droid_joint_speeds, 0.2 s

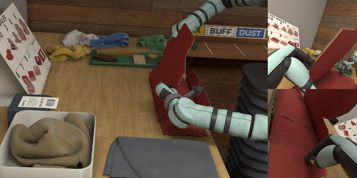R joints 40 74 -62 104 96 -26 -20, 451 -257 13, 8 9 -99, 60 79 12, 0, tips 11 41 102, 17 37 103, 4 39 103. L joints 22 28 -14 83 134 -67 -2, 469 103 97, -29 -92 -28, -88 37 -30, 48, tips 5 16 100, 18 -45 106, 3 -45 106. Torso joints 261. Base. Camera 615 1386 645, -2 -92 -40, -100 -1 7

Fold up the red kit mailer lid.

[0.00, 0.00, 0.00, 0.00, 0.00, 0.00, 0.00, 1.00, 0.000, 0.000, 0.000, 0.000, 0.000, 0.000, 0.000, 0.000, 0.000, 0.22, 0.04, -0.07, -0.26, 0.29, -0.65, -0.28, 0.41, 0.000, 0.000, 0.000, 0.000, 0.000, 0.000, 0.000, 0.000, 0.000, 0.000, 0.000, 0.000, 0.00]
